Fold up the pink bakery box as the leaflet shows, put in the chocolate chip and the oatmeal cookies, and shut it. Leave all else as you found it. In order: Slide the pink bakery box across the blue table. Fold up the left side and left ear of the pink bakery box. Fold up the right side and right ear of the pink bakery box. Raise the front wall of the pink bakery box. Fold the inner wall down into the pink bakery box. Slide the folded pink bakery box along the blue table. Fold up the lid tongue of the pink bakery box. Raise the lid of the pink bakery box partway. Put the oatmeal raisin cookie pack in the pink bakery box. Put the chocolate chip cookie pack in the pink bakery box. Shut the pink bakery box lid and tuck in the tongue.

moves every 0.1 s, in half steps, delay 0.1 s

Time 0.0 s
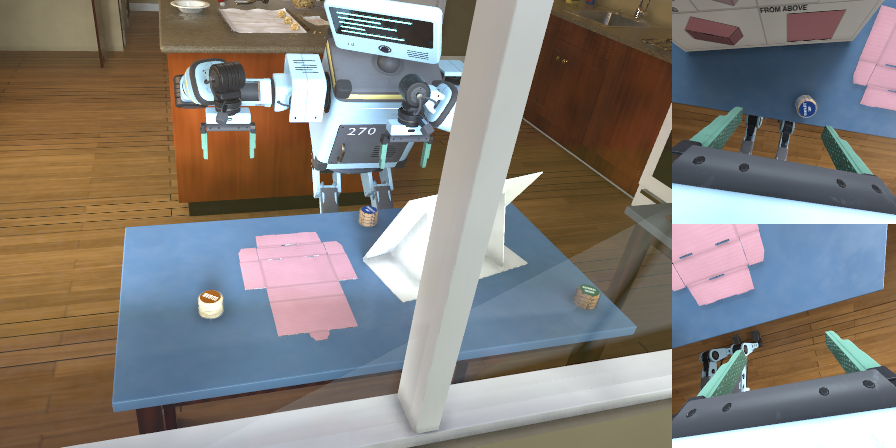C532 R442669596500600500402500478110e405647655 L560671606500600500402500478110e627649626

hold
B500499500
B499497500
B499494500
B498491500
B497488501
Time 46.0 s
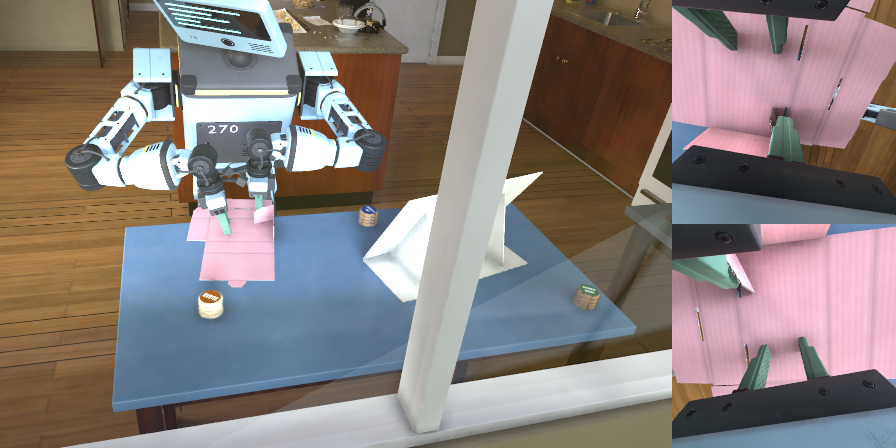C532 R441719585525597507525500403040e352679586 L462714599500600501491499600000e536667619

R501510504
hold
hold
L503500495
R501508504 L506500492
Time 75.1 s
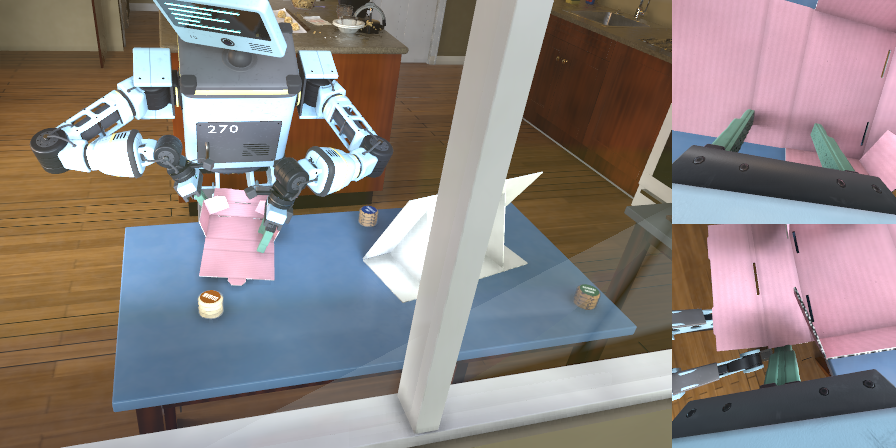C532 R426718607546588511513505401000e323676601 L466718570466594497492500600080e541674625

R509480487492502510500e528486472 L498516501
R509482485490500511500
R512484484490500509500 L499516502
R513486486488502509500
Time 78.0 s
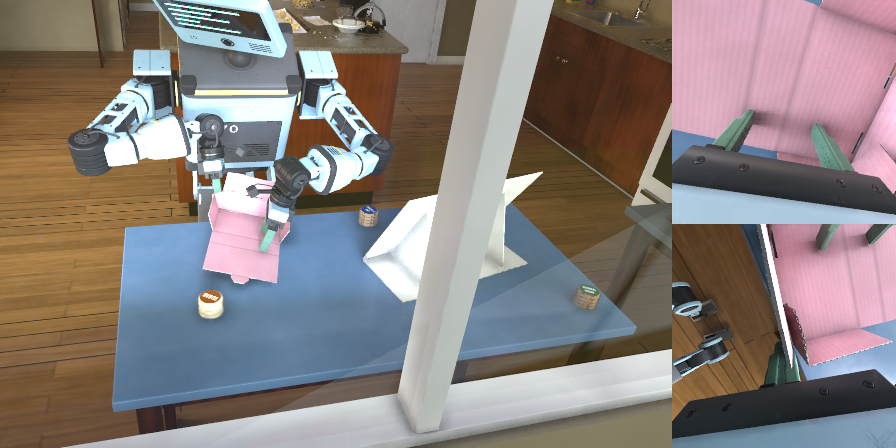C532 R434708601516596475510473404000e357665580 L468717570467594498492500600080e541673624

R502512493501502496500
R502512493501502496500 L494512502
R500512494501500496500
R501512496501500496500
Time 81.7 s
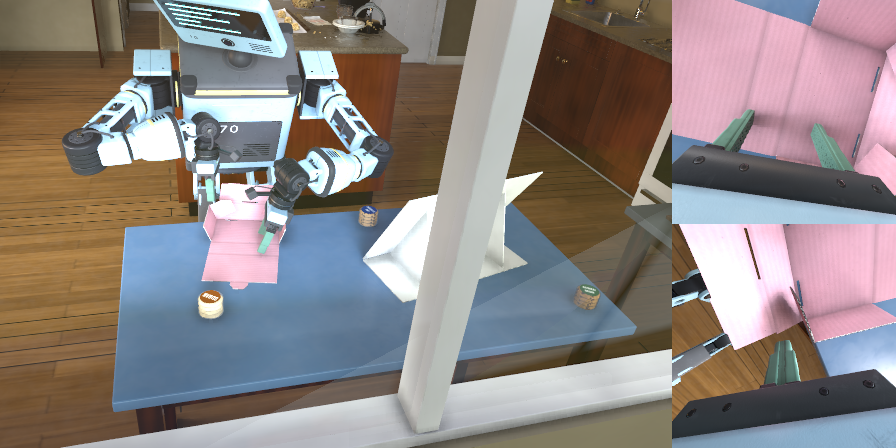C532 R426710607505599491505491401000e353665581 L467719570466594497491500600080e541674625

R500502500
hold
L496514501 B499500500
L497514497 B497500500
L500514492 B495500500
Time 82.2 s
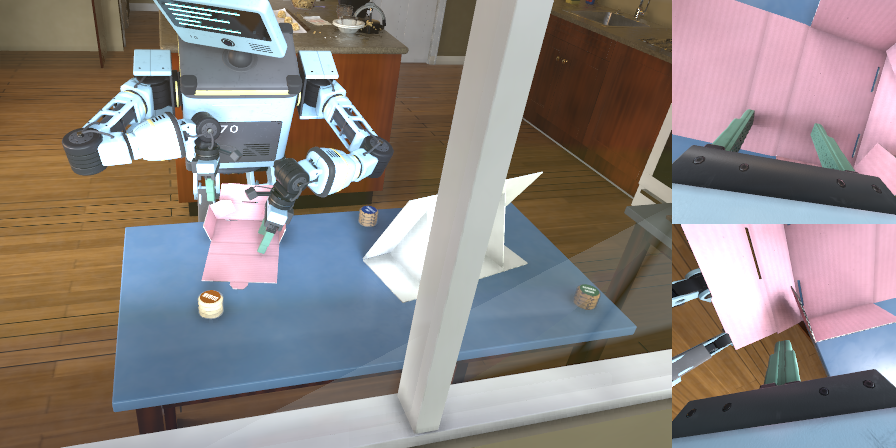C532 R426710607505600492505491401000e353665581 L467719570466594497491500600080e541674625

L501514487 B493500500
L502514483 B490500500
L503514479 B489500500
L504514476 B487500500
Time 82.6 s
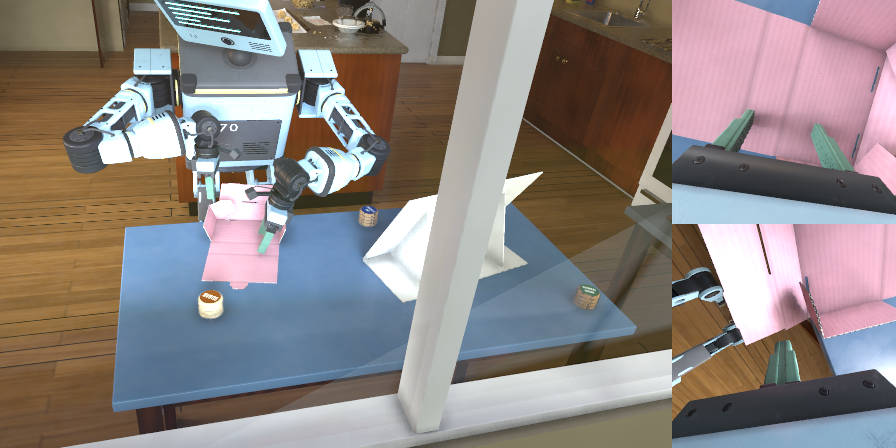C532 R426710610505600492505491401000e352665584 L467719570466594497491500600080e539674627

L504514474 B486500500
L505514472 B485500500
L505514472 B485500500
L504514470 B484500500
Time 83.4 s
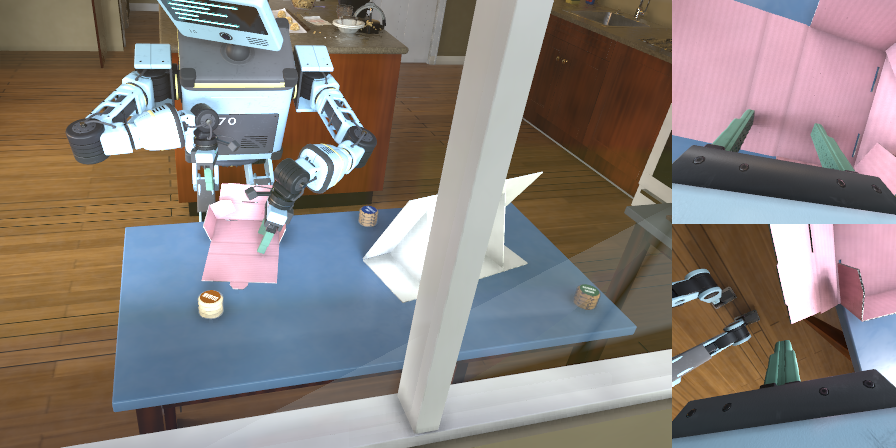C532 R423709622505599491505491401000e349665597 L467719570466594497491500600080e529672635

L504514474 B487500500
L504514476 B488500500
L503514481 B489500500
L502514483 B491500500
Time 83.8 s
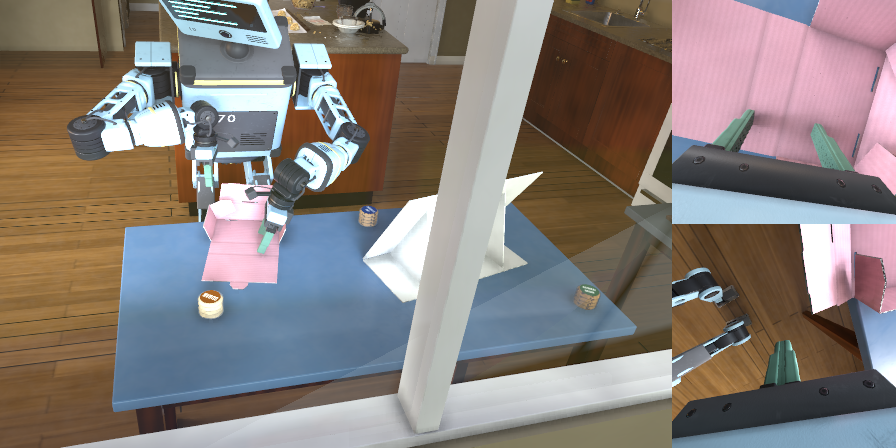C532 R421709628505599491505491401000e348665602 L467719570466594497491500600080e524671638

L501514487 B493500500
L500514492 B495500500
hold
hold
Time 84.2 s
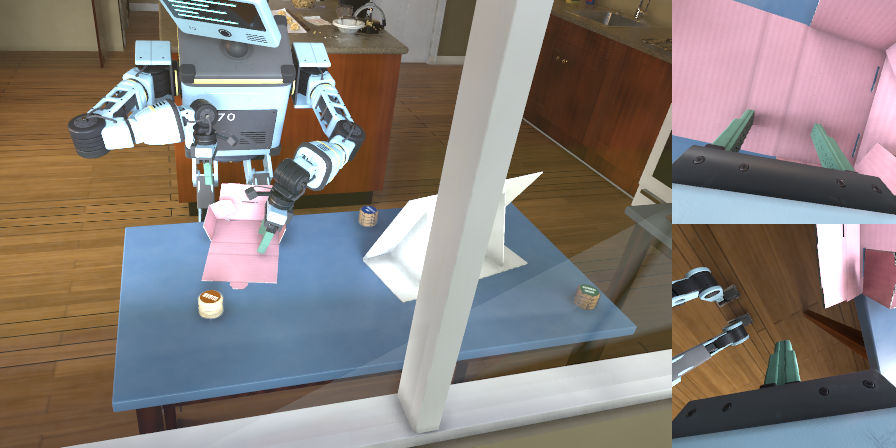C532 R420709631505599491505491401000e347665605 L467719570466594497491500600080e521670640

hold
hold
hold
R512500499496500501500
R524498498492500502500
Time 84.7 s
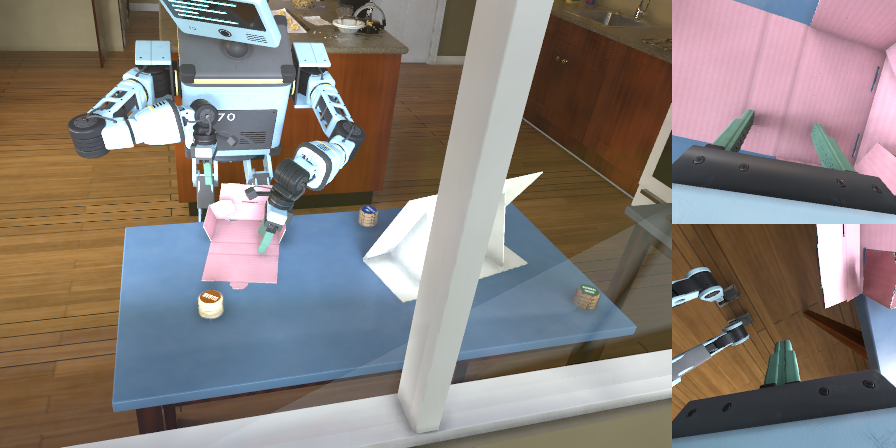C532 R420709631505599491505491401000e347665605 L467719570466594497491500600080e521670640

R532498498490502503500
R534500497488502501500e553480488
R538502494486502502500e554466486
R539502490486502502500e558470491
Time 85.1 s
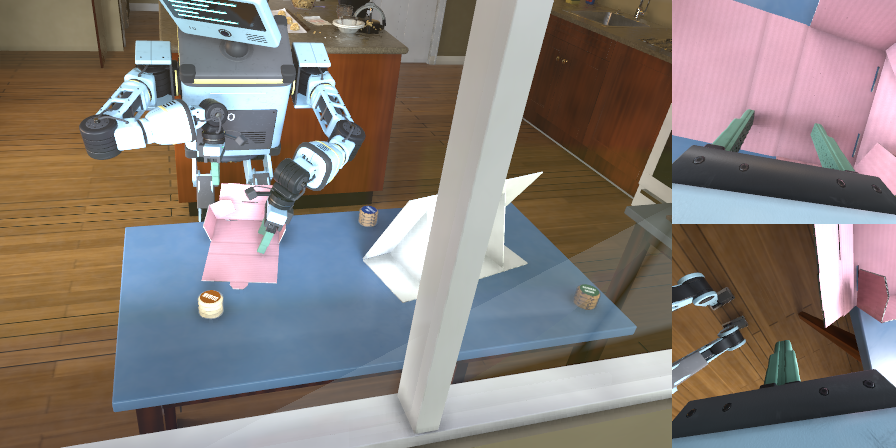C532 R427709631504599484504484401000e357664603 L467719570466594497491500600080e521670640

R539498490486500502500e556470494
R538496488484500502500e559458495
R540498485484502502500e555470498
R541500481485500500500e548484502
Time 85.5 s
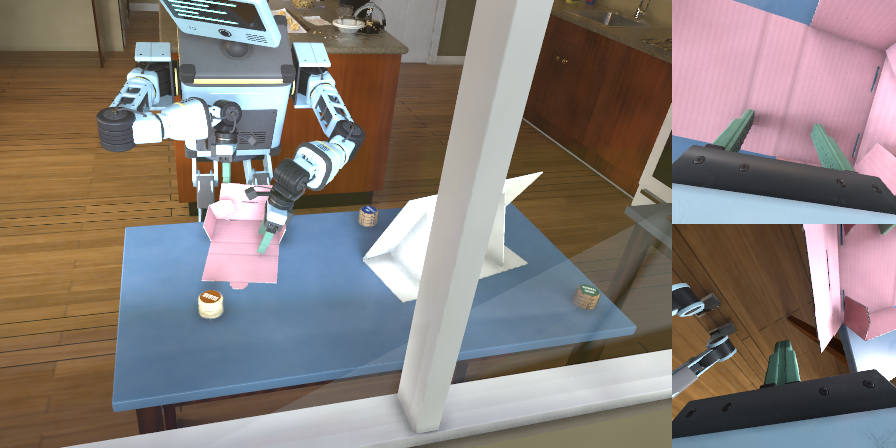C532 R435709629502596473504473404000e369656601 L467719570466594497491500600080e521670640

R538500480487500499500
R534500479487500499500
R530498480489500499500e528486503
R524498481491500498500e524478504
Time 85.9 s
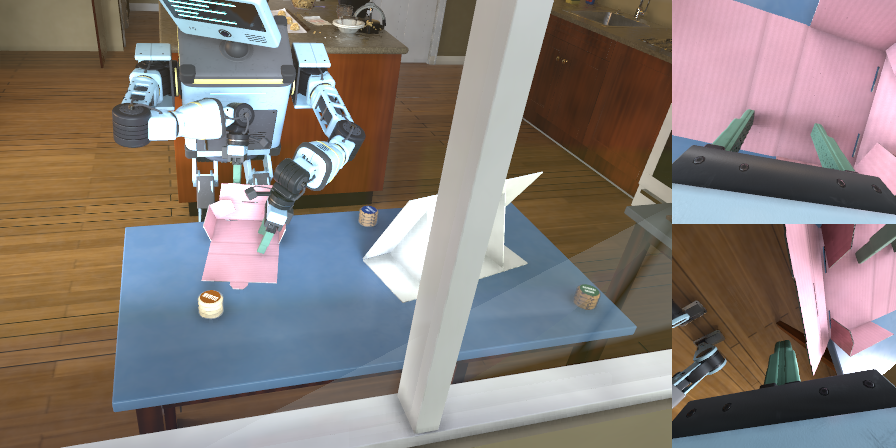C532 R443709625501593464503464407000e378653601 L467719570466594497491500600080e521670640

R513498488494500500500
hold
hold
R500500500
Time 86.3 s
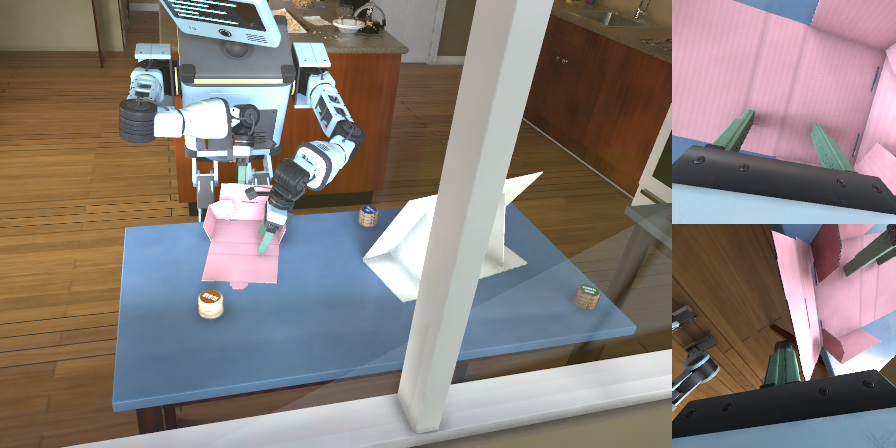C532 R446708622501591459503459409000e381650602 L467719570466594497491500600080e521670640

hold
R500500494
R501500489
R500500485
R500498485498498501500
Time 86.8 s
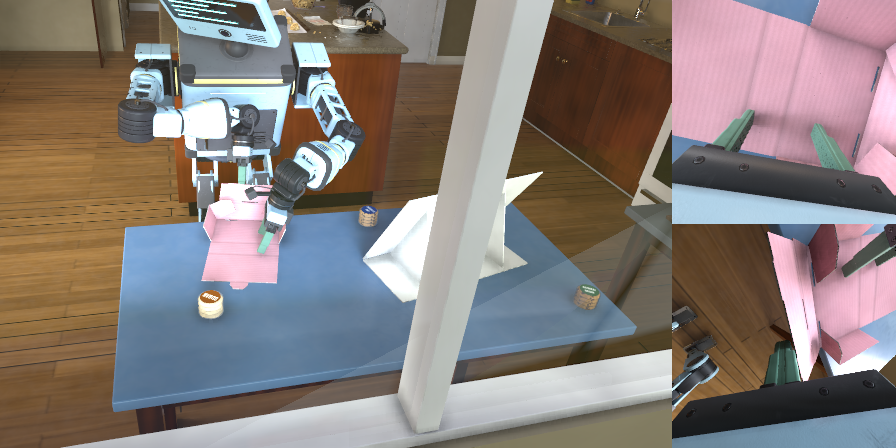C532 R446708621502591459503459409000e381650602 L467719570466594497491500600080e521670640

R501496487
R499496490498500499500
R499494490
R499492490
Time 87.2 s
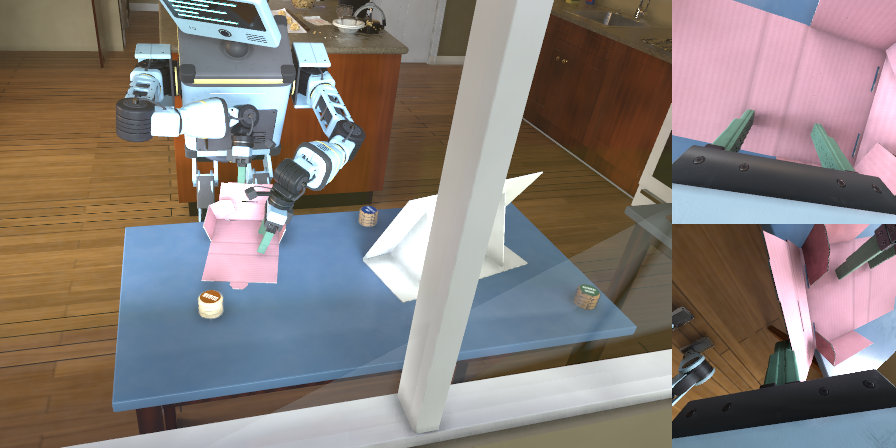C532 R446707619502591458504458409000e380650601 L467719570466594497491500600080e521670640

R502492491
R500492492
R500492492
R500492492
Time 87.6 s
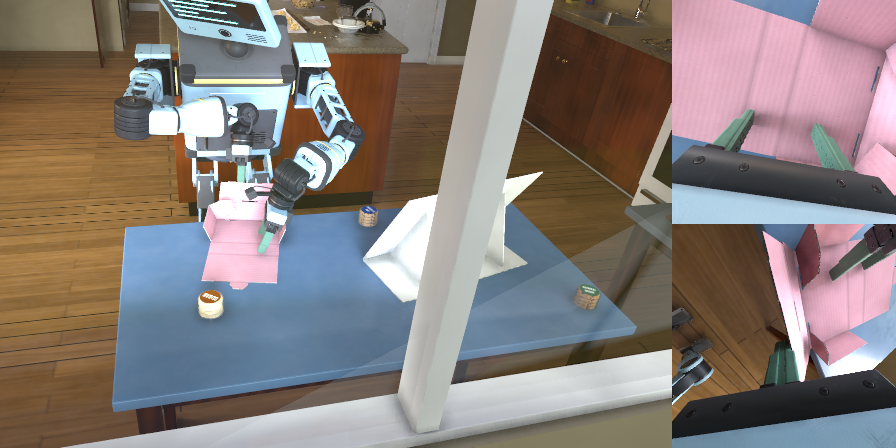C532 R446705617502591458504458409000e379648601 L467719570466594497491500600080e521670640

R500492492
R500492492
R500492492
R501492489
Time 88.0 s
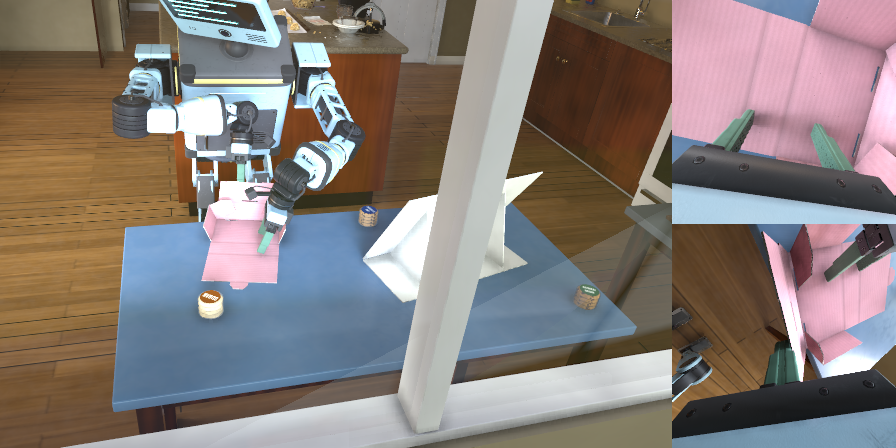C532 R446704616502591458504458409000e378647601 L467719570466594497491500600080e521670640

R501494489
R499494490
R499496490
R499496490
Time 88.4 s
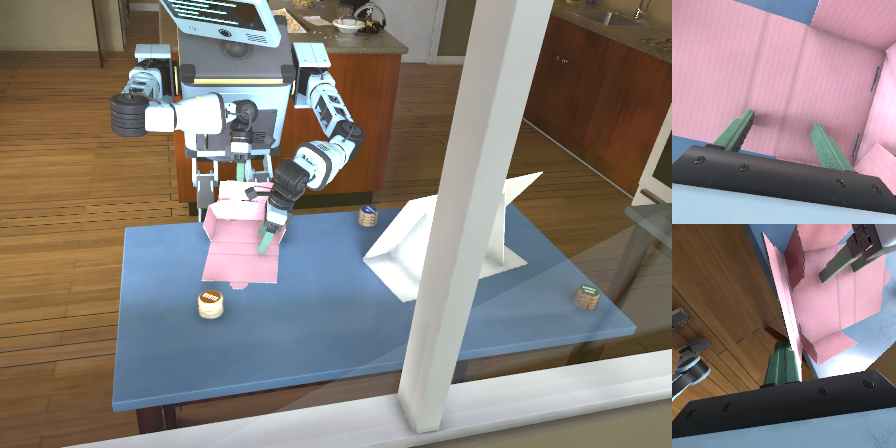C532 R446702614502591458504458409000e377646601 L467719570466594497491500600080e521670640

R501496489
R501494489
R499494488
R499496488
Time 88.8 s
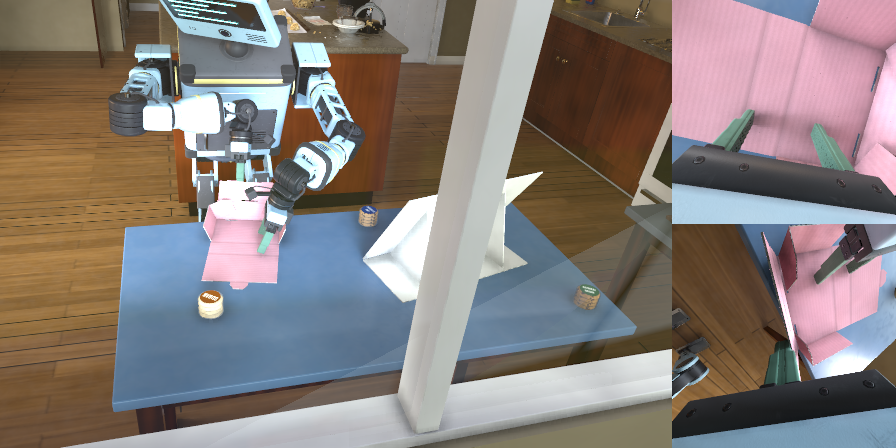C532 R446701612502591458504458409000e376646601 L467719570466594497491500600080e521670640

R499496488
R499496488
R499498488
R499498488
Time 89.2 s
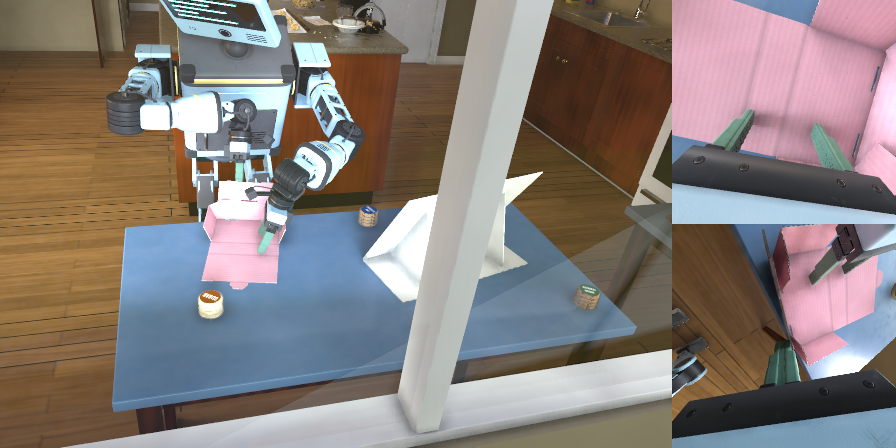C532 R446700610502591458504458409000e375645601 L467719570466594497491500600080e521670640

R498498486
R500498485
R501498487
R503500487
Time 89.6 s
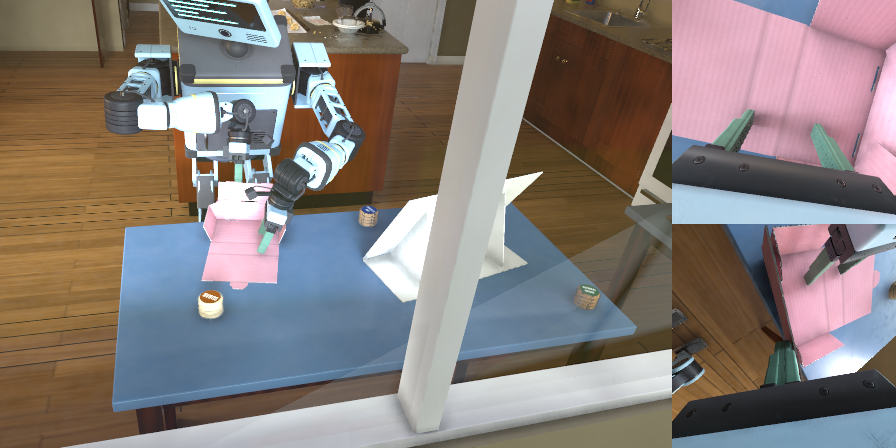C532 R446699607502591458504458409000e373645601 L467719570466594497491500600080e521670640

R503500487
R501500487
R501500487
R502500485
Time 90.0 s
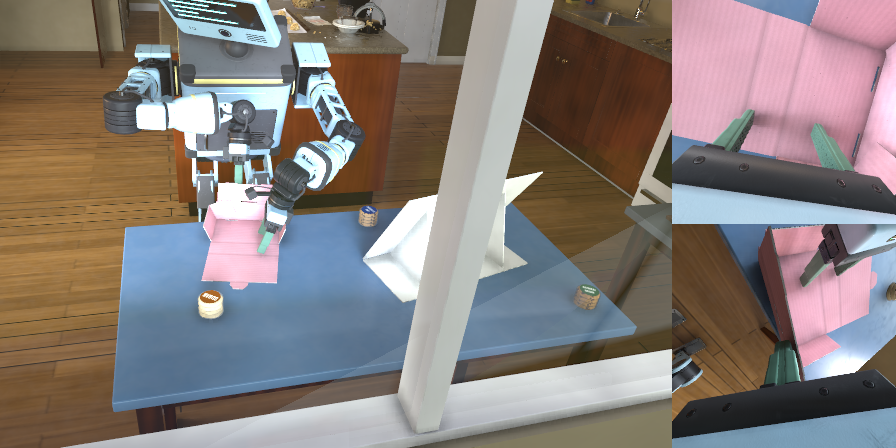C532 R446699605502591458504458409000e373645601 L467719570466594497491500600080e521670640

R502500485
R503500487
R503500489
hold
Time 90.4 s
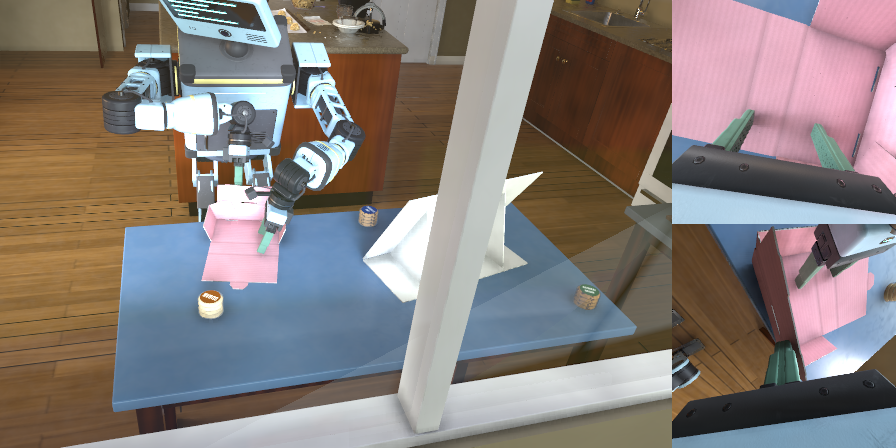C532 R447699602502591458504458409000e372645601 L467719570466594497491500600080e521670640

hold
R499502498
hold
R499502498500500500514
R499502496500500500507
R500504492501500502510
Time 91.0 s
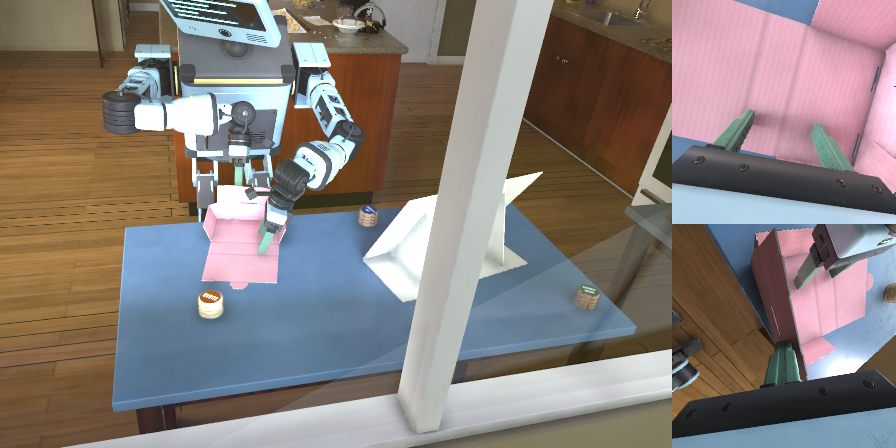C532 R447699601502591458504458409000e372645601 L467719570466594497491500600080e521670640

R499504490
R501506489500500500504e496494499
R499508490
R499506490500500500505
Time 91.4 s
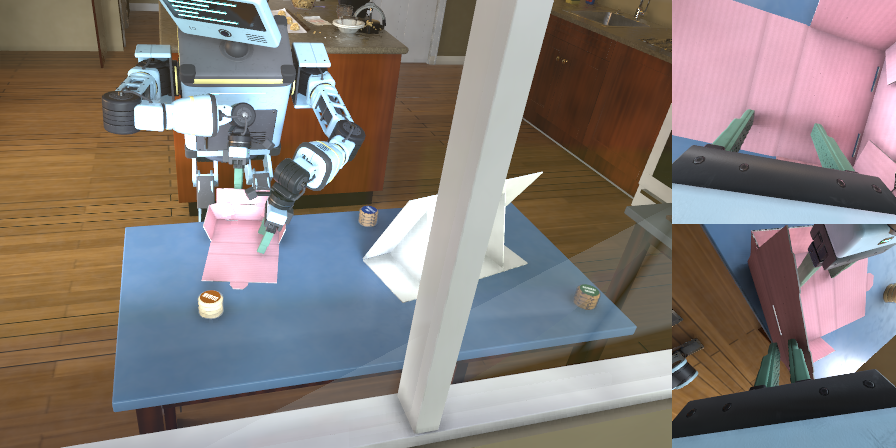C532 R447699600502591458504458409013e372645601 L467719570466594497491500600080e521670640

R499506490
R500508492500500500506
R498510494
R498508494500500500505
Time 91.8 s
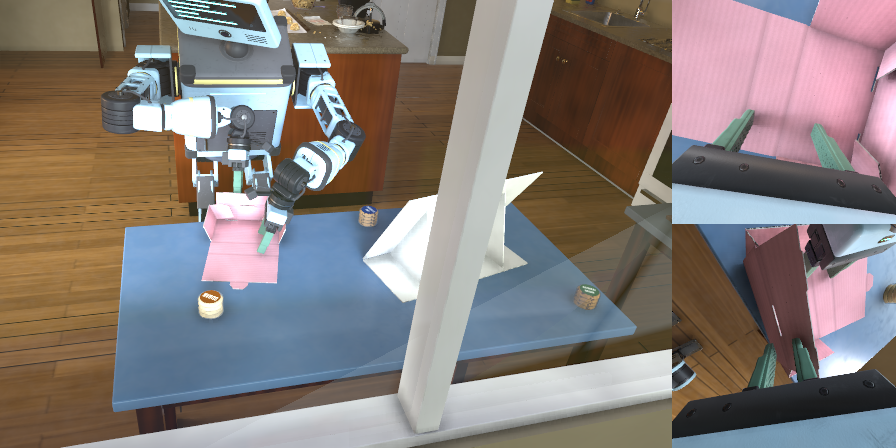C532 R447701598502591458504458409024e371645601 L467719570466594497491500600080e521670640

R498508494
R500510494500500500505
R500512494
R501510496501500502504
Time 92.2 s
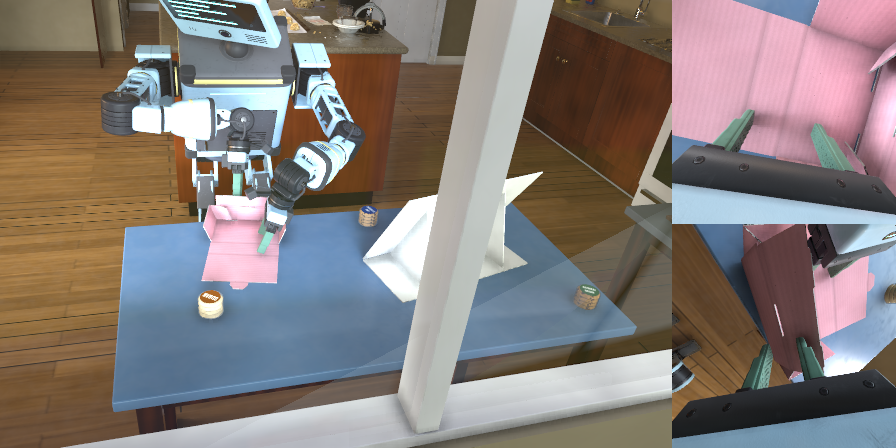C532 R447702597502590457504457410034e371646601 L467719570466594497491500600080e521670640

R499510496
R499510496502500499504
R501512496
R501512496
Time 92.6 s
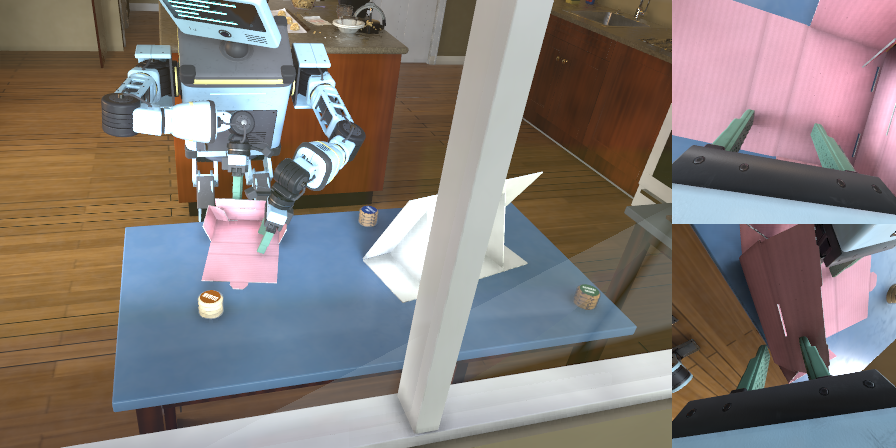C532 R447704597502591458504458410042e371647601 L467719570466594497491500600080e521670640

R501512498
R501512496500500500503
R501510496
R501510496
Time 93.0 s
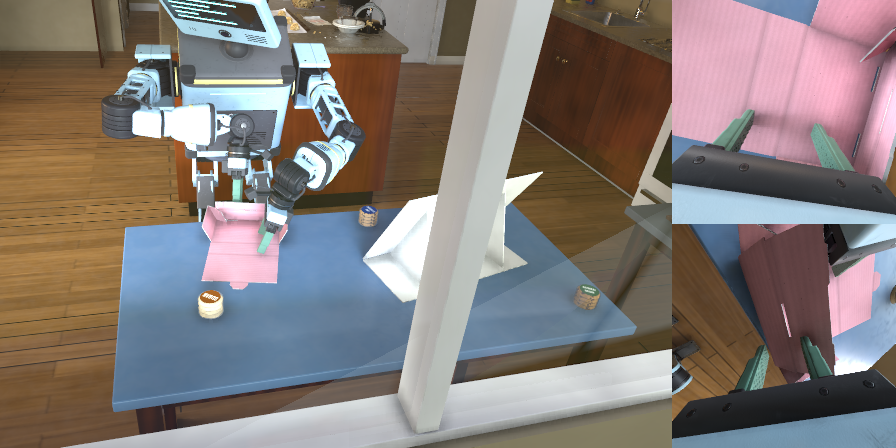C532 R447706596502591458504458410045e371648601 L467719570466594497491500600080e521670640

R501512498
R499514498
R499510498
hold
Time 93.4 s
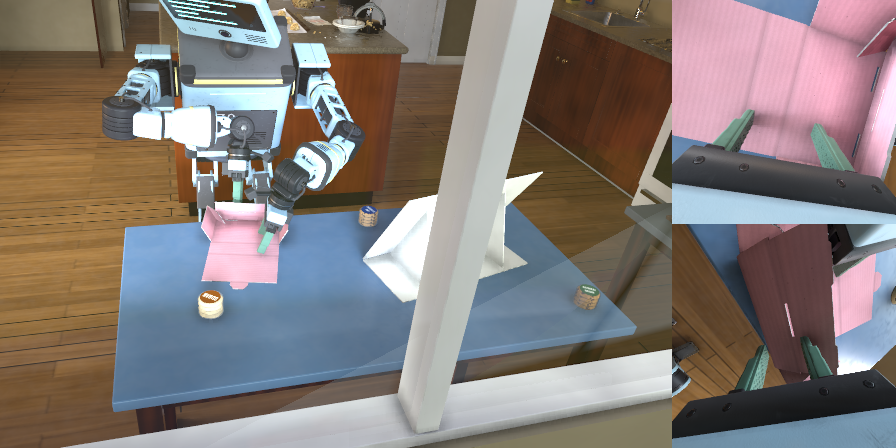C532 R447707596502590457504457410045e371649601 L467719570466594497491500600080e521670640

hold
R500498500502500501497
R501492502
R501488504502502501494
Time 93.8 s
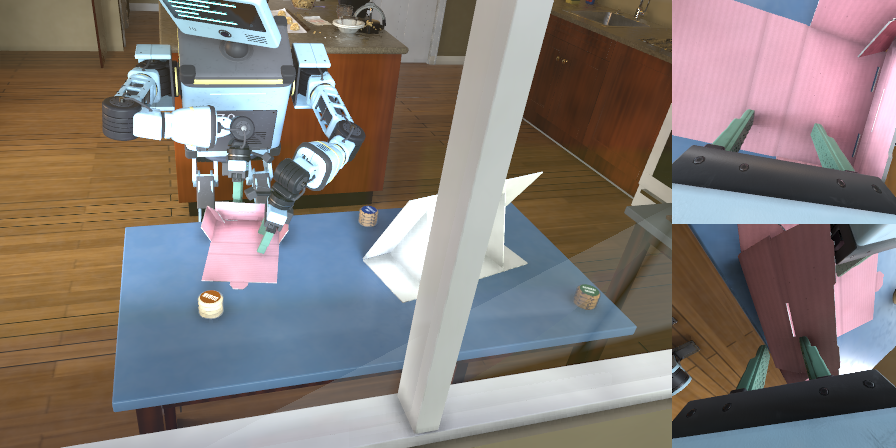C532 R447707596502591458504458409042e371649601 L467719570466594497491500600080e521670640

R501484504502502501484
R501480504500500500500
R502480506500500500488
R500482508
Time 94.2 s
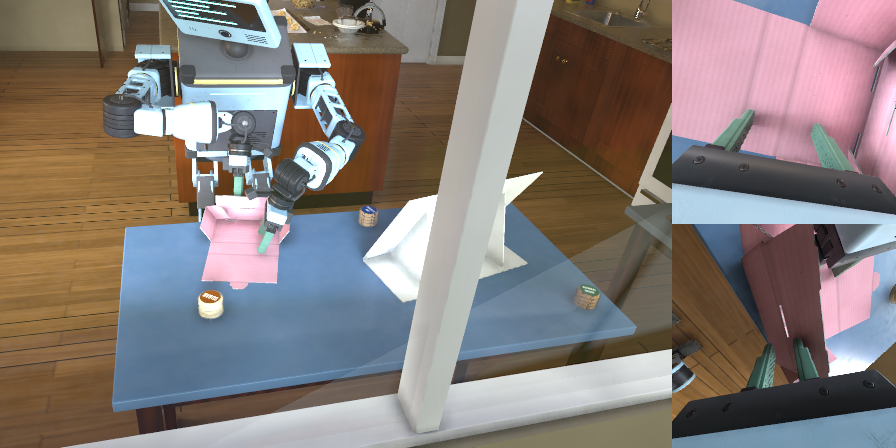C532 R447703597501591458504458409019e372647601 L467719570466594497491500600080e521670640

R501484512500500500492
R500486516
R499490519500500500495
R499494521
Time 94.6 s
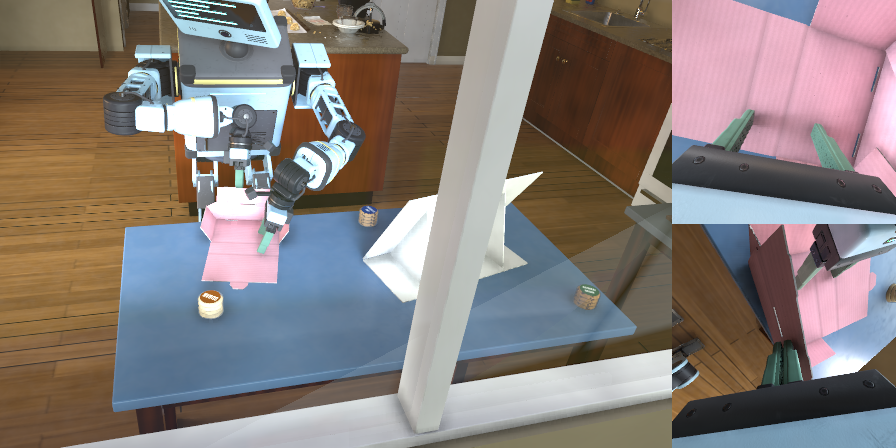C532 R447700600501591459504459409002e373646601 L467719570466594497491500600080e521670640

R498498523
R497502521
R499504521e506496500
R499506521
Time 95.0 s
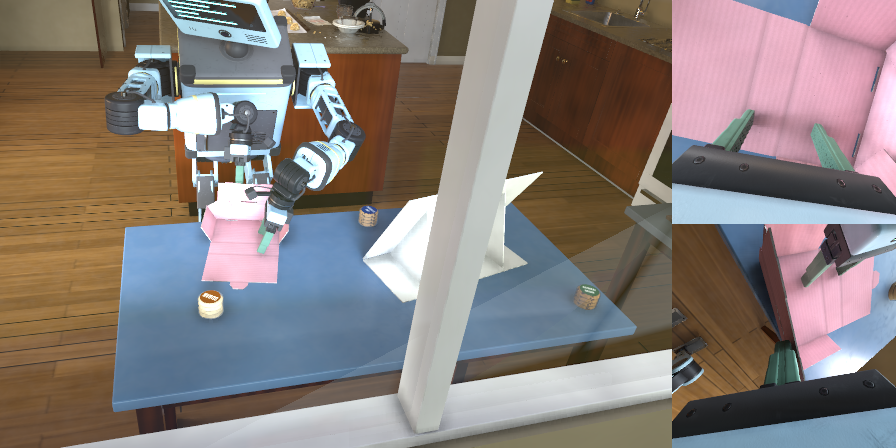C532 R447700606501591459504459409000e374645601 L467719570466594497491500600080e521670640

R499508521
R499510519 L496516501
R501506518
R500506515 L498514501
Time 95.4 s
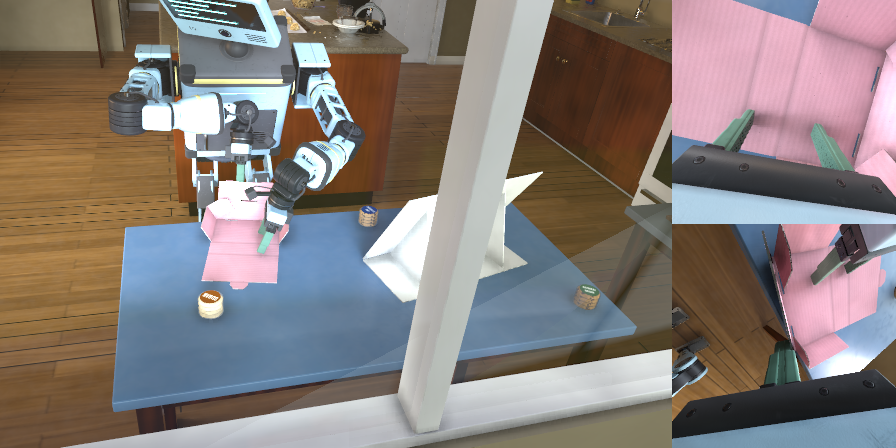C532 R447701610501591458504458409000e376645601 L467719570466594497491500600080e521670640

R499506511
hold
hold
R499502498
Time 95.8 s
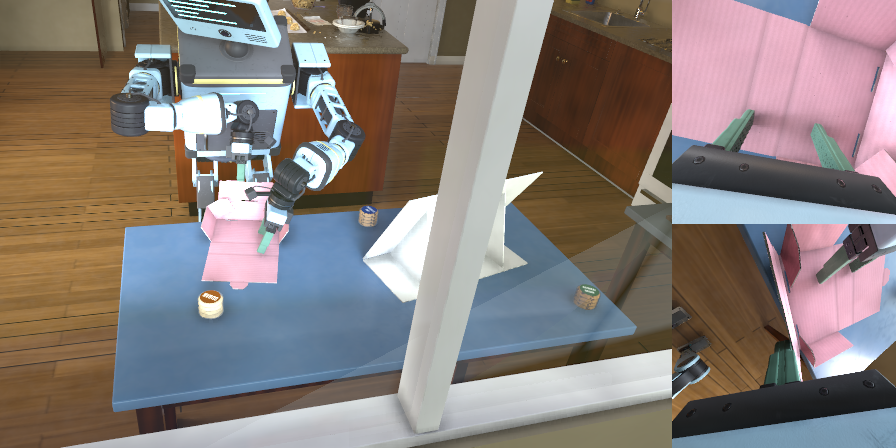C532 R447702612501591459504459409000e377646601 L467719570466594497491500600080e521670640

hold
L499502498
L500504500500502500500
L502506501500504500500
L503504503500506500500
L506500500500506500508
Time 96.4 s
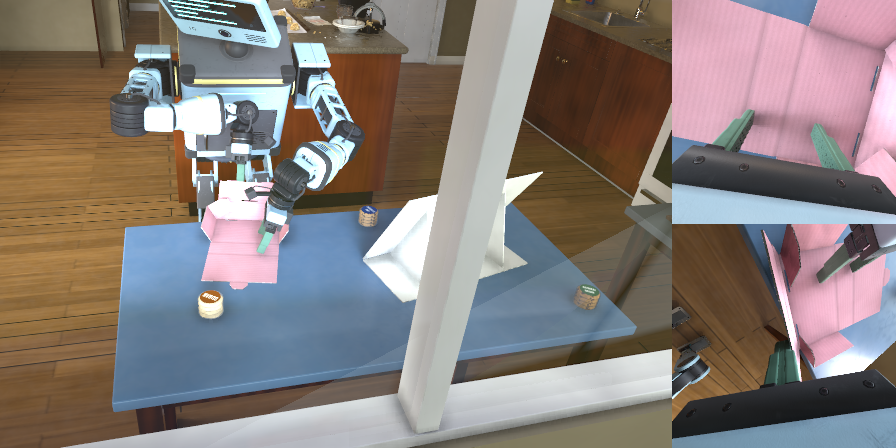C532 R447702612501591459504459409000e377646601 L466719570466594498493500600080e520670640

L507498494500506500500
L509496487500502500513
L507496480
L508498475500500500507
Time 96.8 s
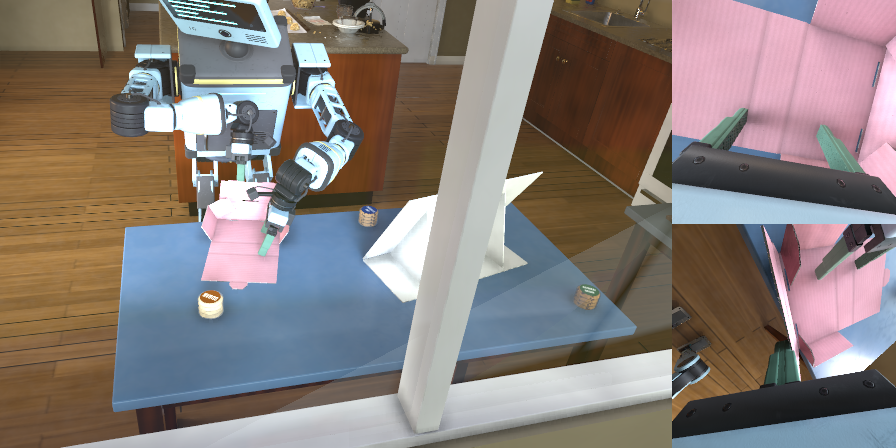C532 R447702612501591459504459409000e377646601 L468718569466594499496500600097e519669639

L507498478
L506500482
L503504487
L500510492
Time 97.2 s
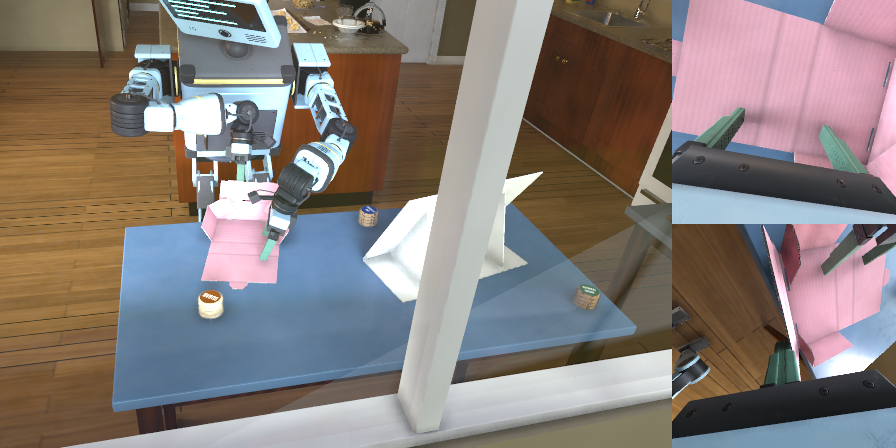C532 R447702612501591459504459409000e377646601 L469718564465594499496500600104e515668637

L499508496
L499506498
hold
hold
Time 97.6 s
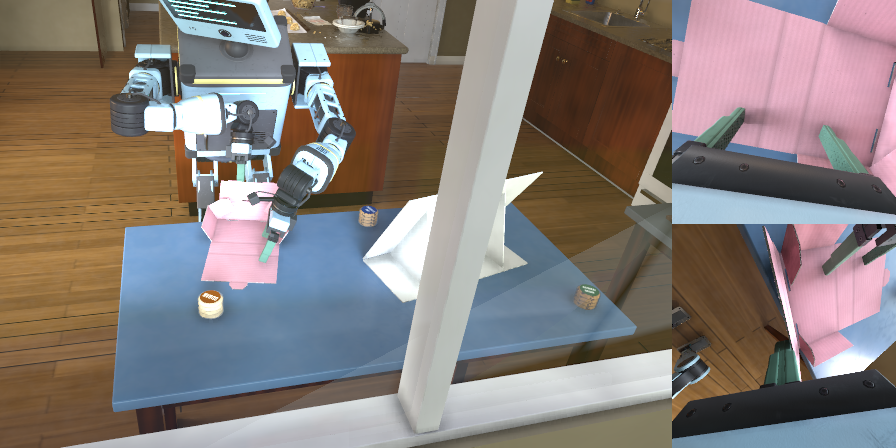C532 R447702612501591459504459409000e377646601 L469719563465594499496500600104e513667637

hold
L500508500
L498510501
L498514501
L496514499
hold
L496516499
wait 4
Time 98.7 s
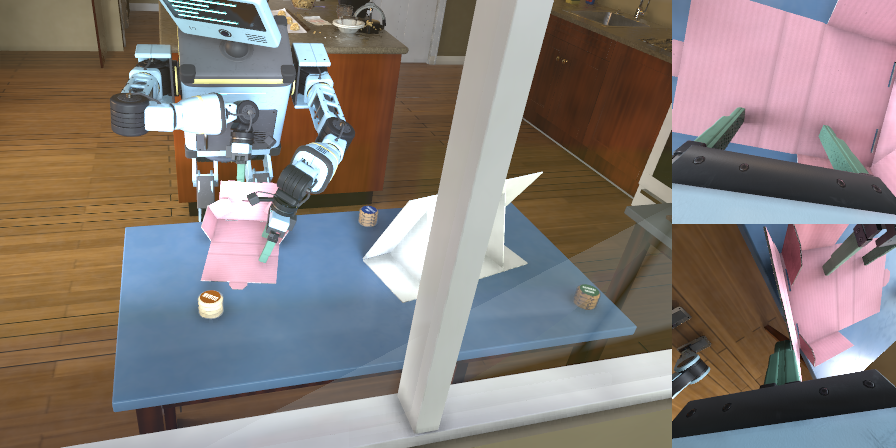C532 R447702612501591459504459409000e377646601 L469719563466594499496500600104e512667637

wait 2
R486502504503498497500
R471504510505498495500
R461506510506496492500
R458506507508496492500
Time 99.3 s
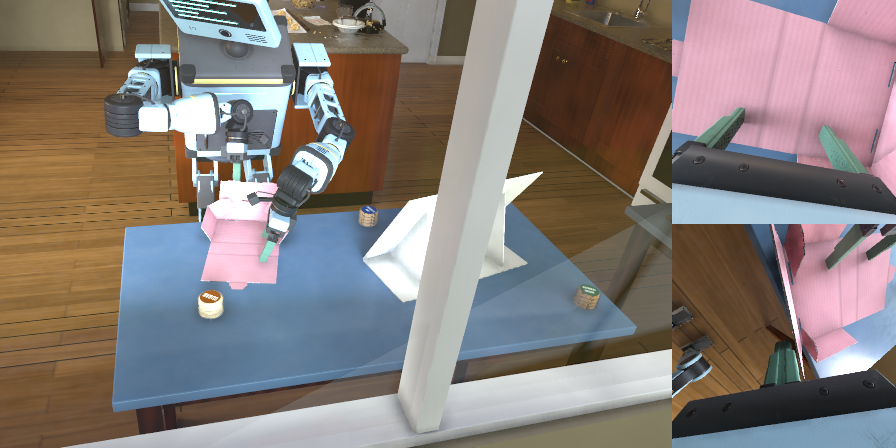C532 R443702614504592460504460408000e373647601 L469719563466594499496500600104e512667637

R452508498510496491500
R446510491512496489500
R441512487513496488500
R439512487515496488500
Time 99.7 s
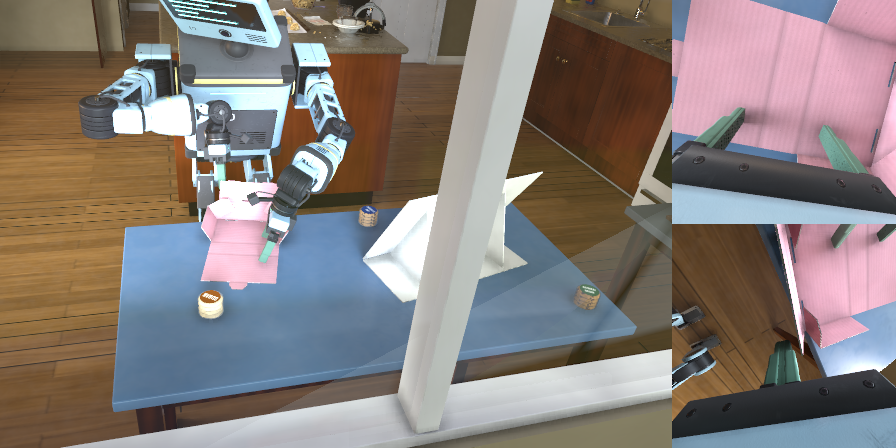C532 R434704614511594466504466406000e357650602 L469719563466594499496500600104e512667637

R446512489515496486500
R454512491515496486500
R470514481520496489500e430506531
R483516467523498492500
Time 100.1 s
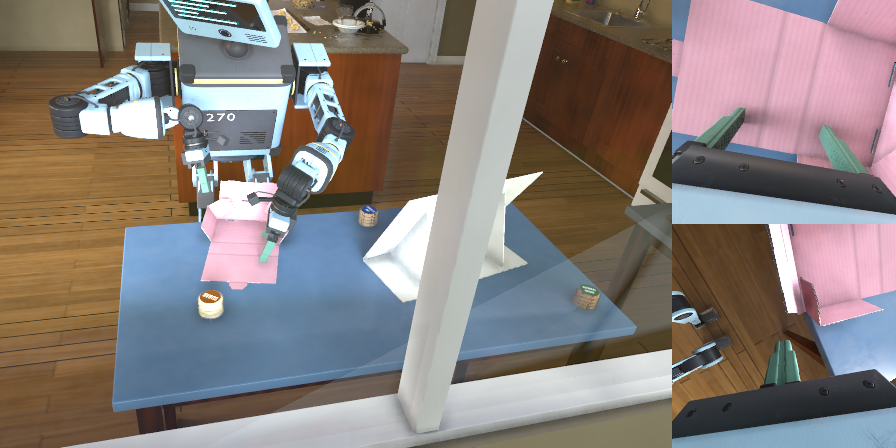C532 R422706612521595477504476403000e335654608 L469719563466594499496500600104e512667637

R492514454523500492500
R496514447521500492500
R502512446521498492500
R507510448519498493500
